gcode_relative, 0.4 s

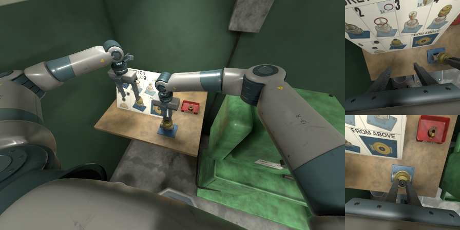R 526 189 970, 1 0 -100, 2 -100 0, 24. L 549 421 1056, 0 0 -100, 2 -100 0, 80. Base. Head 18 52. Camera 128 27 1558, 58 19 -79, 31 -95 0

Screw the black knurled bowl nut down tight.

T1 G91 G1 X0.1 Y-0.1 Z0.0 A0.3 B0.5 C-46.3 S16.3
